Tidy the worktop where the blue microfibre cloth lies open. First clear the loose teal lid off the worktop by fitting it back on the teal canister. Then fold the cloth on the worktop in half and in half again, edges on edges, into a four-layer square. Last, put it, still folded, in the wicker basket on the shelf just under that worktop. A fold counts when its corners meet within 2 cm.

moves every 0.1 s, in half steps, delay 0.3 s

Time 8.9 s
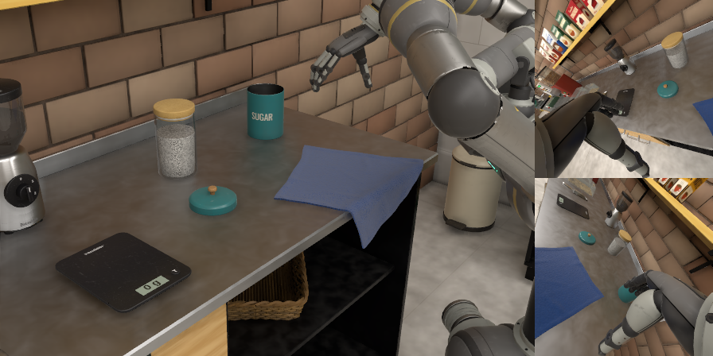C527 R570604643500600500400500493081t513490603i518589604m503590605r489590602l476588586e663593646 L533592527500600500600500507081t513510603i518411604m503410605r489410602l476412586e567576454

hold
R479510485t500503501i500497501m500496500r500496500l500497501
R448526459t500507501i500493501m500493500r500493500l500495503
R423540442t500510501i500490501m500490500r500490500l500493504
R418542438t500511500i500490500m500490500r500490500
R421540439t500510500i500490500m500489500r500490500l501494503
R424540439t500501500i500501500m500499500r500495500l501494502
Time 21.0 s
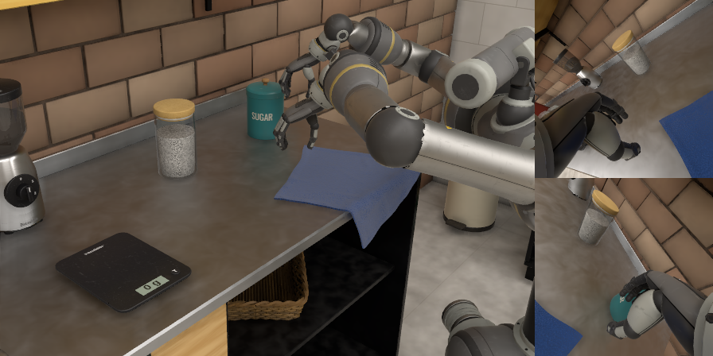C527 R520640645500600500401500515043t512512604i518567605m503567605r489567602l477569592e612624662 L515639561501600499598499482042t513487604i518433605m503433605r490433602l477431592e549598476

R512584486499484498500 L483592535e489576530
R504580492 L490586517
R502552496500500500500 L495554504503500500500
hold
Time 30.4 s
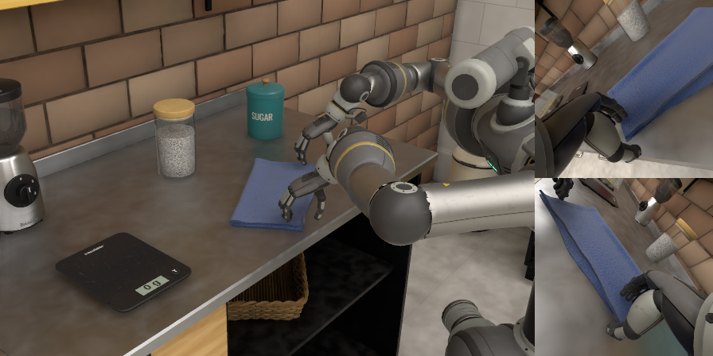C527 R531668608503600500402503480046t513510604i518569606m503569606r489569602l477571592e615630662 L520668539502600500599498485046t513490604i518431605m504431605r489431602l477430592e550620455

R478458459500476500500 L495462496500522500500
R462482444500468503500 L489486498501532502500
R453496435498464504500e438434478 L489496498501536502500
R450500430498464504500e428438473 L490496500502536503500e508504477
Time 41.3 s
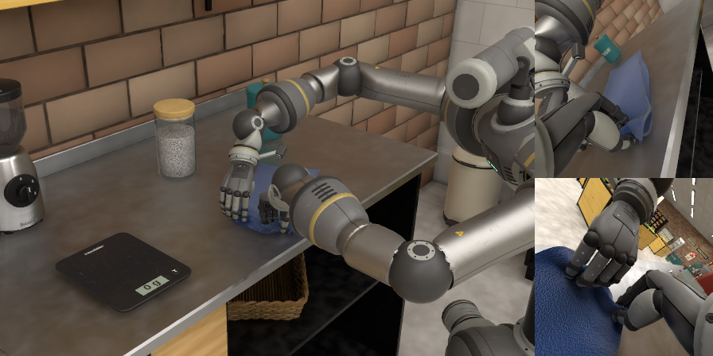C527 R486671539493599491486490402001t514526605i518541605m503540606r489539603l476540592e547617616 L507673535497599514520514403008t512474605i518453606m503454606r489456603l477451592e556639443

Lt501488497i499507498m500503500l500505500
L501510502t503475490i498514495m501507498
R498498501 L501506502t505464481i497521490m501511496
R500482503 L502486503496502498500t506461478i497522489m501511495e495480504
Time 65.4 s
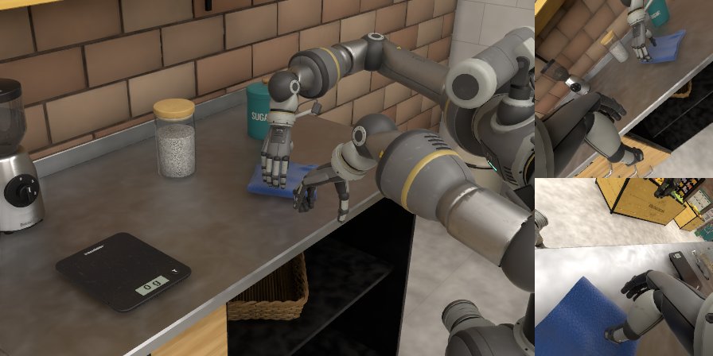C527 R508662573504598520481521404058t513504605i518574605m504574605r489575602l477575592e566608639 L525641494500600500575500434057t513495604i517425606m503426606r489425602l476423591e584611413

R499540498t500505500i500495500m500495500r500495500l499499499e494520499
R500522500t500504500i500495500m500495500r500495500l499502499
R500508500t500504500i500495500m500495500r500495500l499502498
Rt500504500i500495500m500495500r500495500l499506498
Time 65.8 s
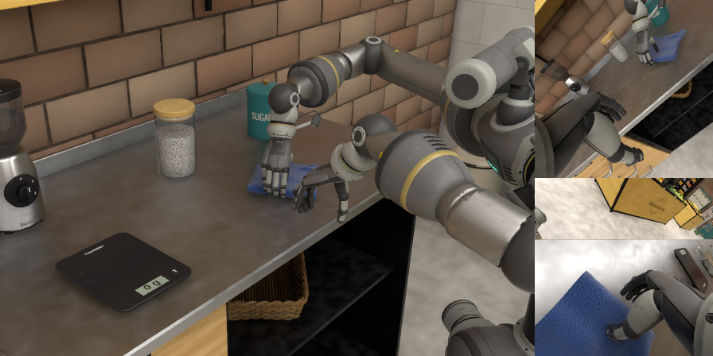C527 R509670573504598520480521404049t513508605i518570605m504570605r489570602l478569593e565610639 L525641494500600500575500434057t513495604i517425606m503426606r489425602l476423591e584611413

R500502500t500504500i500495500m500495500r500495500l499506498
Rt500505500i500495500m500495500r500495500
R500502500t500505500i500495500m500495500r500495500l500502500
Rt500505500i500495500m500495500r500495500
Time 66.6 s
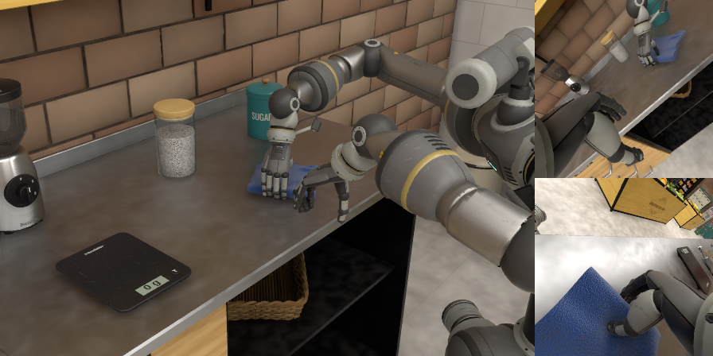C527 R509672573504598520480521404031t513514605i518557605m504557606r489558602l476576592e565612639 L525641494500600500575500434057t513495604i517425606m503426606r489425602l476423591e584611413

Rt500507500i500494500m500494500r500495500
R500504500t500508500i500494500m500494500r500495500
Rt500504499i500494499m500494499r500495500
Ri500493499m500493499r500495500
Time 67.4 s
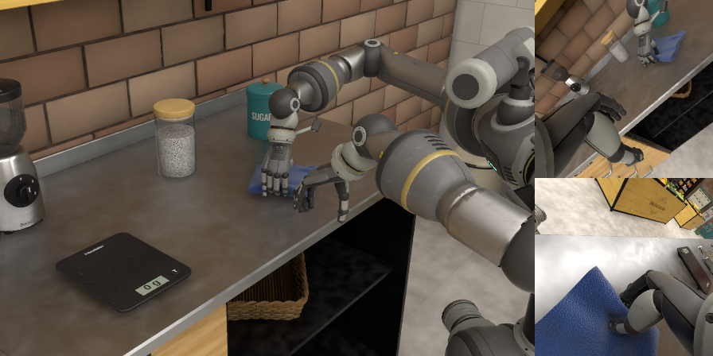C527 R509673573504598520480521404016t512516605i518545606m503544606r490545602l476575592e565612639 L525641494500600500575500434057t513495604i517425606m503426606r489425602l476423591e584611413

R500500500i500496499
R498476501t501518496i499494497m501495497
R500448503t503532490i498487494m502491495l501499500
R501430504496500501500t505540483i497483490m502489493
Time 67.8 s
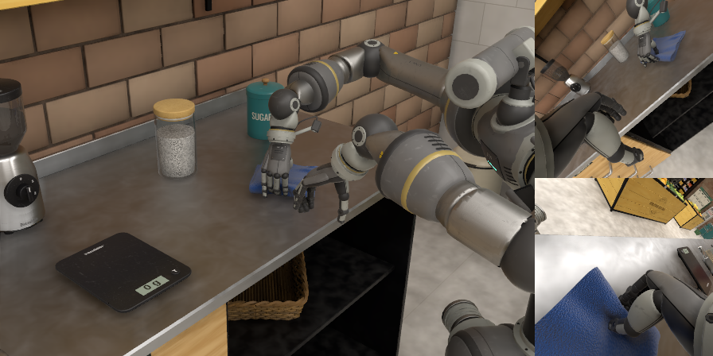C527 R509673573504598520480521404013t512515605i518541605m503540606r489539603l476575592e565612639 L525641494500600500575500434057t513495604i517425606m503426606r489425602l476423591e584611413

R503426508488500501500t505537484l500499500
R502424516478500504500i498482491l500499500
R504420522467500506500t505536484l500498500 L498502501
R506416525463500507500i497481489
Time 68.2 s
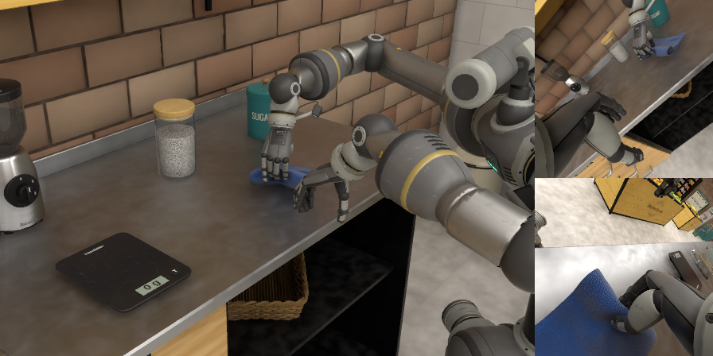C527 R509662573503598518480518404006t512521604i517540605m503539606r489539603l477574592e566609640 L525641494500600500575500434057t513495604i517425606m503426606r489425602l476423591e584611413

R504416526461500508500t505537483i497480489l500499500
R504416526461500508500l500499500
R505422524465500506500e531516522
R503450515478500504500l500499500
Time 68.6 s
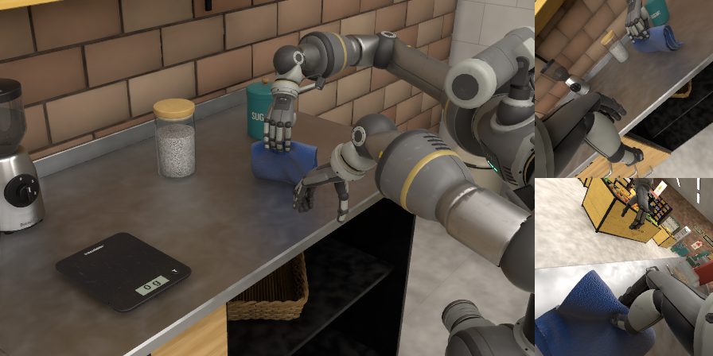C527 R510644577499600495480495402006t512522604i518541605m503540607r489539603l477572592e574608646 L525641494500600500575500434057t513495604i517425606m503426606r489425602l476423591e584611413

Rl500499500
Rl500499500
Rl500499500
Rl500499500
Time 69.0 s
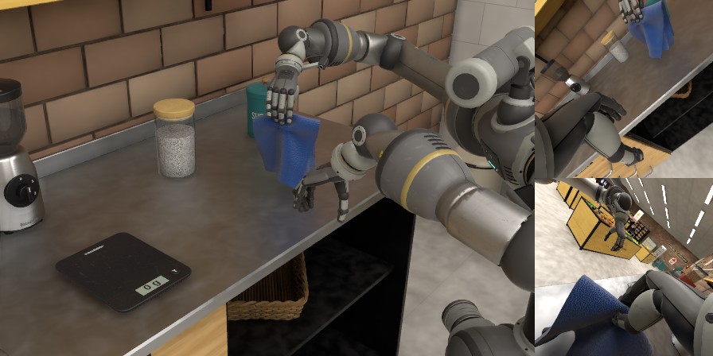C527 R510631581495597475481474405005t512523604i518541605m503541607r489539603l477570592e581611651 L525641494500600500575500434057t513495604i517425606m503426606r489425602l476423591e584611413

hold
Rl500499500
hold
hold
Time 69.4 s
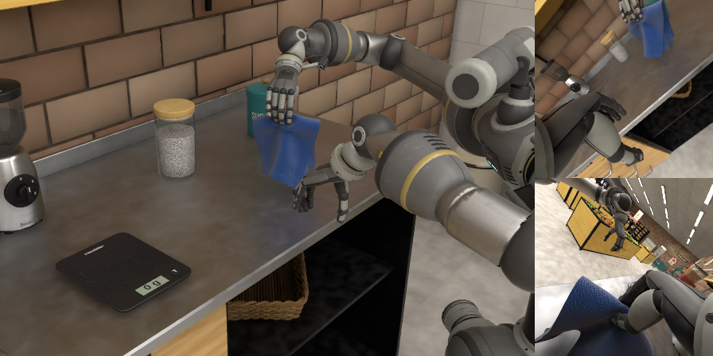C527 R510631581495597475481474405006t512523604i518541605m503541607r489539603l477569592e581611651 L525641494500600500575500434057t513495604i517425606m503426606r489425602l476423591e584611413

Rl500499500
hold
hold
Rl500499500
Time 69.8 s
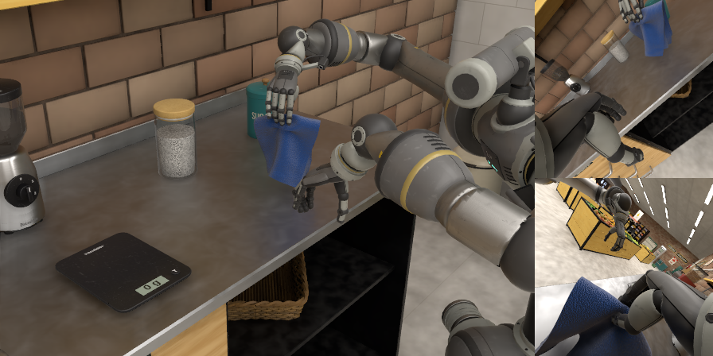C527 R510631581495597475481474405005t512523604i518541605m503541607r489539603l477568592e581611651 L525641494500600500575500434057t513495604i517425606m503426606r489425602l476423591e584611413

hold
hold
Rl500499500
hold
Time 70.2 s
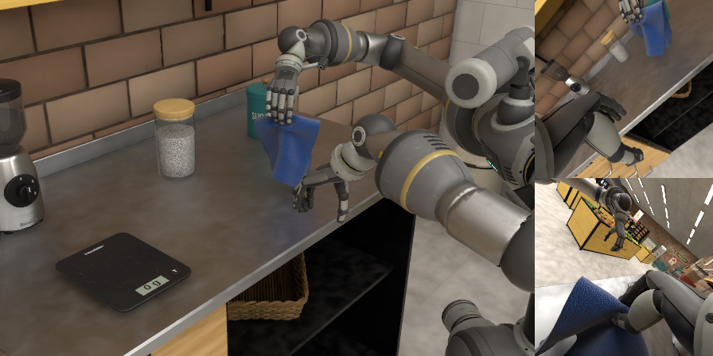C527 R510631581495597475481474405005t512523604i518541605m503541607r489539603l477567592e581611651 L525641494500600500575500434057t513495604i517425606m503426606r489425602l476423591e584611413

Rl500499500
Rl500499500
Rl500499500
Rl500499500
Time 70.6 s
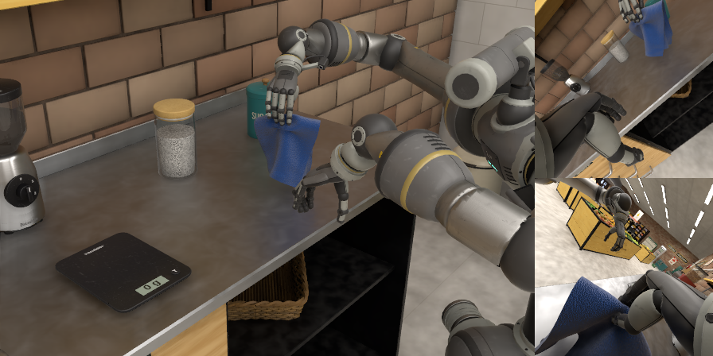C527 R510631581495597475481474405005t512523604i518541605m503541607r489539603l477566592e581611651 L525641494500600500575500434057t513495604i517425606m503426606r489425602l476423591e584611413

Rl500499500
Rl500499500
Rl500499500
Rl500499500
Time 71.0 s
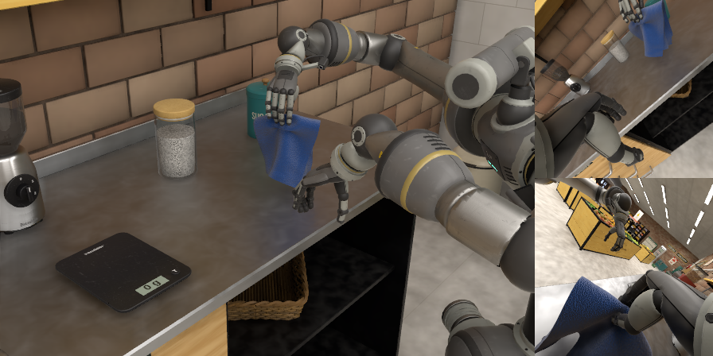C527 R510631581495597475481474405005t512523604i518541605m503541607r489539603l477565592e581611651 L525641494500600500575500434057t513495604i517425606m503426606r489425602l476423591e584611413

Rl500499500
Rl500499500
Rl500499500
Rl500499500
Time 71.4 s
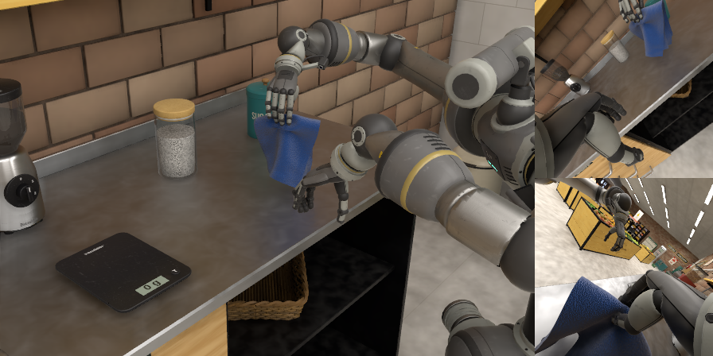C527 R510631581495597475481474405005t512523604i518541605m503541607r489539603l477564592e581611651 L525641494500600500575500434057t513495604i517425606m503426606r489425602l476423591e584611413

Rl500498500
hold
Rl500498500
Rl500498500
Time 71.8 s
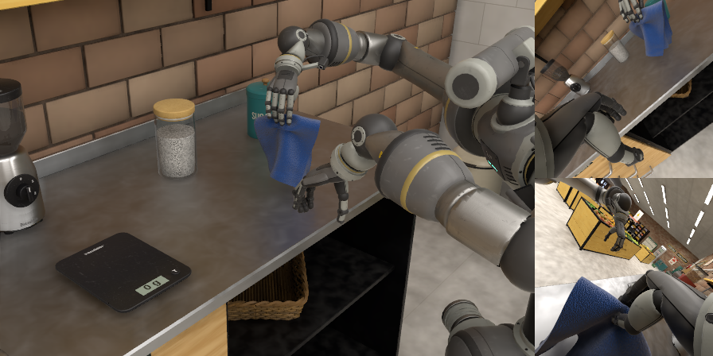C527 R510631581495597475481474405005t512523604i518541605m503541607r489539603l477563592e581611651 L525641494500600500575500434057t513495604i517425606m503426606r489425602l476423591e584611413

hold
R515498524498510501500l500498500
R537498562497524502500l500498500
R554496592495534504500l501498500
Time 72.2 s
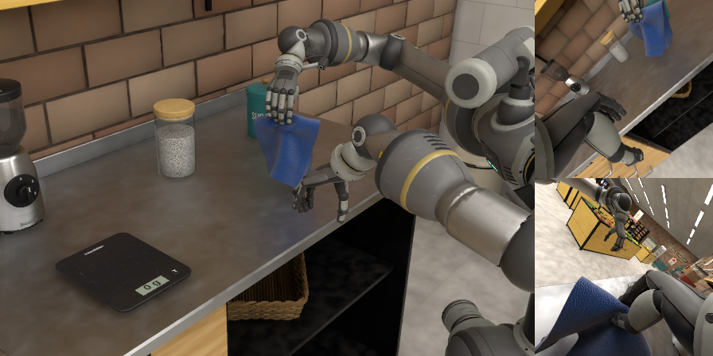C527 R510631581495597475481474405005t512523604i518541605m503541607r489539603l477560592e581611651 L525641494500600500575500434057t513495604i517425606m503426606r489425602l476423591e584611413

R557494597495538504500l501498500
R555496593494538502500l500498500
R555498593494536502500r500498499l500498500
R556496595495536504500
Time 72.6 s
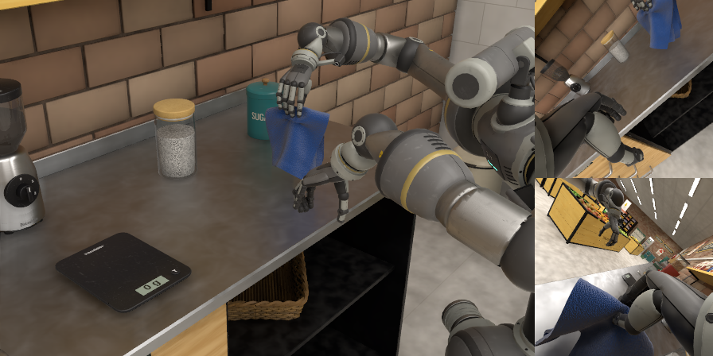C527 R518631594488596474465471411005t511523604i518541605m503542607r489540603l477558592e594615657 L525641494500600500575500434057t513495604i517425606m503426606r489425602l476423591e584611413

R558496594497536502500l500498500
R557496589497536502500l500498500e595544495
R561496584495538504500t508535484l501498499e596540490
R567498580495536504500l501497499
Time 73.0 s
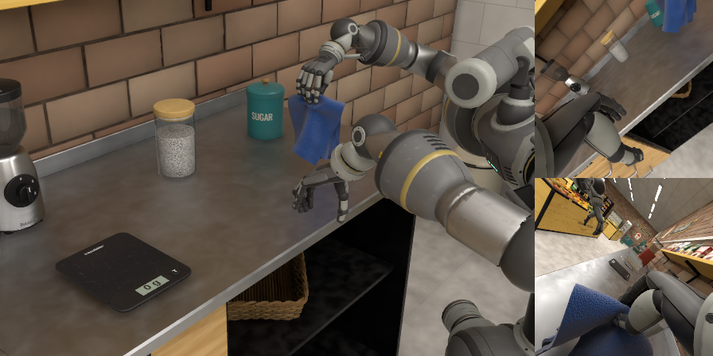C527 R530630614479594475442467425005t509524604i518541605m503542607r489540603l477556592e617625663 L525641494500600500575500434057t513495604i517425606m503426606r489425602l476423591e584611413

R573498571495534504500
R580500563497526502500l501499500
R591500558497516502500l501499500
R598502550497508502500r502493497e572542463
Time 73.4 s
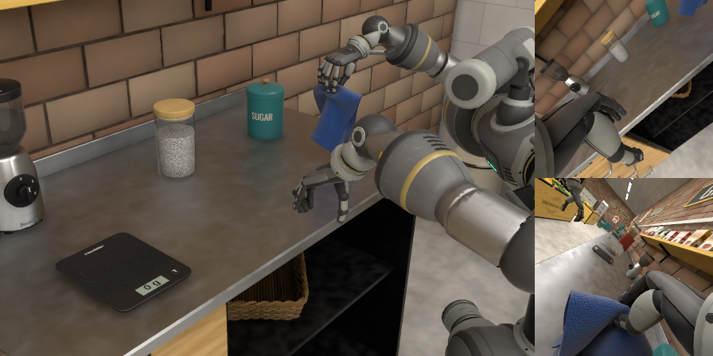C527 R543629632470593479426463444005t507524603i518540605m503543608r489540603l476554591e637634661 L525641494500600500575500434057t513495604i517425606m503426606r489425602l476423591e584611413

R603502539498506504500e573540457
R607502532498506504500e569538452
R607504529498506504500
R606504527r502495497
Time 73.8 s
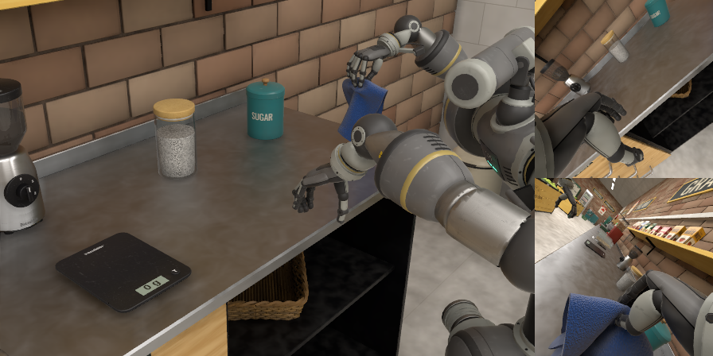C527 R563630644465592480421460454005t507524603i518540605m503543608r489539603l476553591e654644654 L525641494500600500575500434057t513495604i517425606m503426606r489425602l476423591e584611413

R608504526498504501500
R609504525497506502500t510535484e548522450
R608504523498506504500
R607510519498506504500
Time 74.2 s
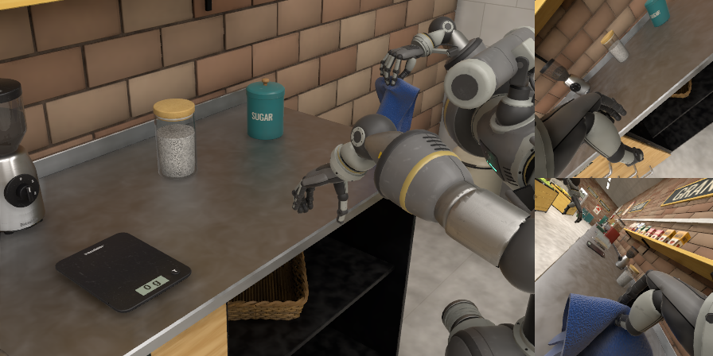C527 R585630650462590480420457457005t507524603i518540605m503543608r489539603l476553591e667653643 L525641494500600500575500434057t513495604i517425606m503426606r489425602l476423591e584611413

R607518512498506504500
R606528500497502502500e540520439
R599538487497494502500e550504432
R593550475498488504500e556496420
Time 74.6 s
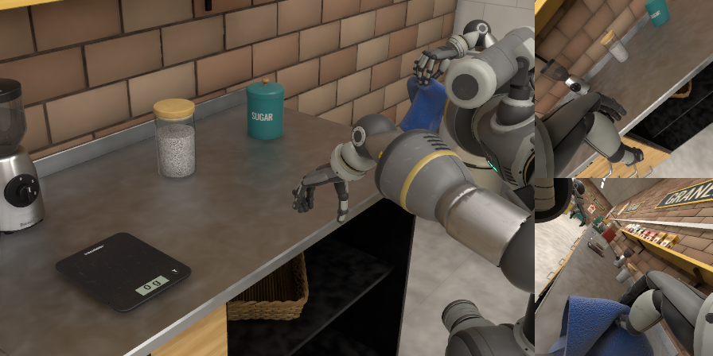C527 R609632654458589481420454462005t506524603i518540605m503543608r489540603l477553591e677658632 L525641494500600500575500434057t513495604i517425606m503426606r489425602l476423591e584611413

R585558464498486504500t510535484e557488412
R577562457497484502500e543496417
R573564455497484502500e522516428
R565572453498484504500e516518427
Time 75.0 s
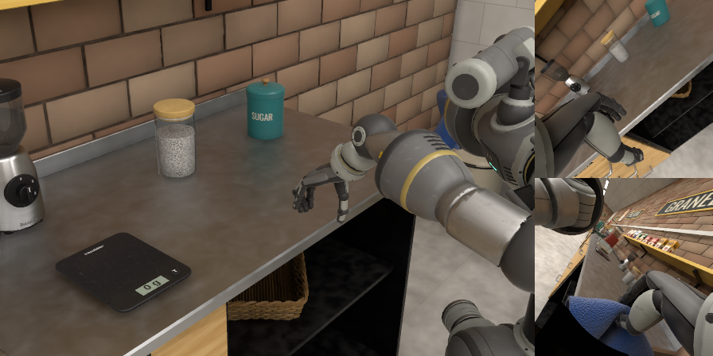C527 R629641650457587477423451459005t506524603i518540605m503543608r489540603l477553591e686661617 L525641494500600500575500434057t513495604i517425606m503426606r489425602l476423591e584611413

R554580451498484504500e524496424
R538588450497486502500e526482427
R520594453497488502500e512500437
R500598456497490502500e496520451
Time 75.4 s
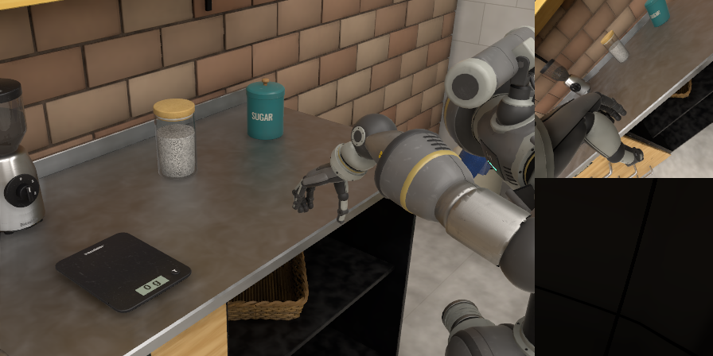C527 R644656640457586471430448451005t507524603i518540605m503543608r489540603l477553591e693662600 L525641494500600500575500434057t513495604i517425606m503426606r489425602l476423591e584611413

R484598460497490502500e497512462
R471598464498490501500e506494474
R467598465498492501500e509484486
R464598464500492503500e509484499
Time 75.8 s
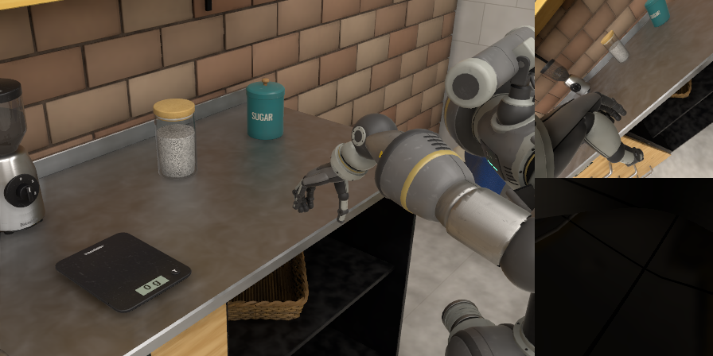C527 R647676630458584465435445447005t508525603i518541605m503543608r489540603l477553591e695663587 L525641494500600500575500434057t513495604i517425606m503426606r489425602l476423591e584611413

R465596466500492503500e507484510
R459592463498492501500e505486521
R450584457498492501500e502490530
R436568452498496504500e501490536
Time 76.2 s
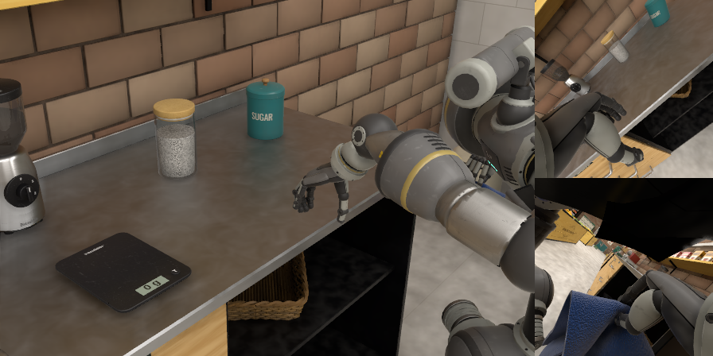C527 R640697622459583462440444443005t508525603i518541605m503543608r489539603l477553591e697661583 L525641494500600500575500434057t513495604i517425606m503426606r489425602l476423591e584611413

R424550449498502504500e500490534
R413532447497506502500e498488538
R407516446497506502500e495488548
R404508446498506504500e491492556
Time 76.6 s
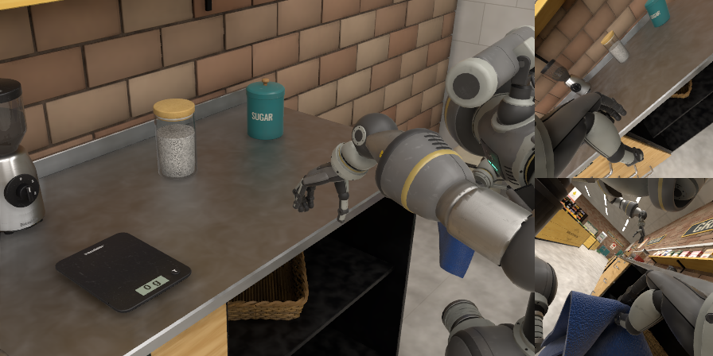C527 R628714612459581458443442442005t508525603i518541605m503543608r489539603l477553591e697658590 L525641494500600500575500434057t513495604i517425606m503426606r489425602l476423591e584611413

R405506447496506505500e482500564
R430504462497506502500e484502549
R467502482e491502521
R492498496e498500504
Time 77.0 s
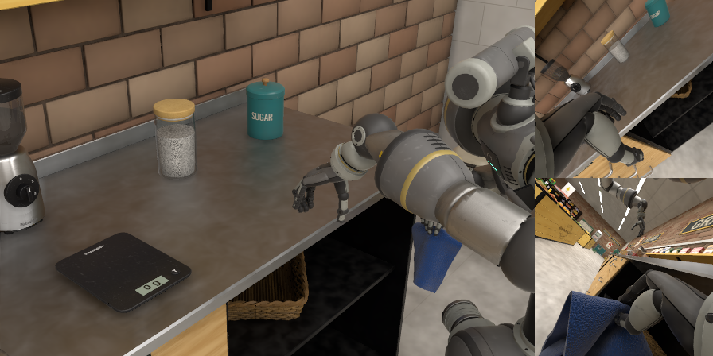C527 R608718601456580459442440445005t508525603i518541605m503543608r489539603l477553591e696656600 L525641494500600500575500434057t513495604i517425606m503426606r489425602l476423591e584611413

R500498500500500503500
hold
hold
hold
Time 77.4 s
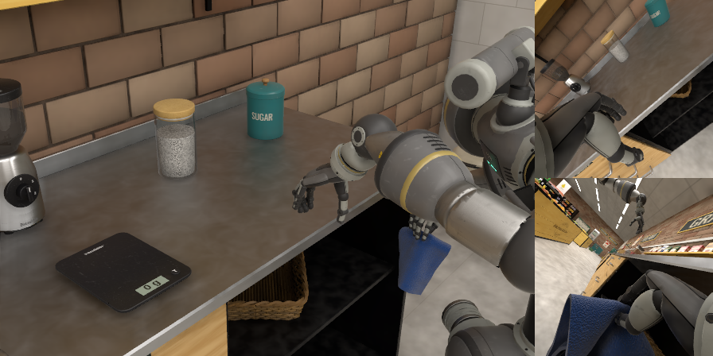C527 R602719597455579459441439447005t508525603i518541605m503544608r489539603l477553591e694657606 L525641494500600500575500434057t513495604i517425606m503426606r489425602l476423591e584611413

hold
hold
hold
hold
